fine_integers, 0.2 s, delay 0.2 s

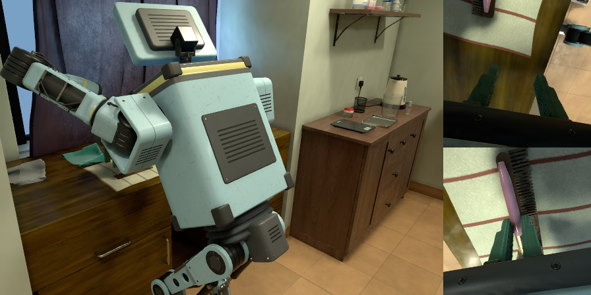R 439 15 797, 0 0 -100, 100 0 0, 13. L 373 154 874, 1 1 -100, -100 2 -1, 50. Base. Camera -731 745 1399, 63 -69 -36, -73 -69 4
43855,1481,79659,-22216,-22185,-12,1291,37282,15365,87417,-21962,22336,-12,5008,0,0,0

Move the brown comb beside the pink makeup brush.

43831,1661,78426,-22216,-22182,-8,853,37275,15395,87421,-21965,22337,-14,5008,-2,18,3
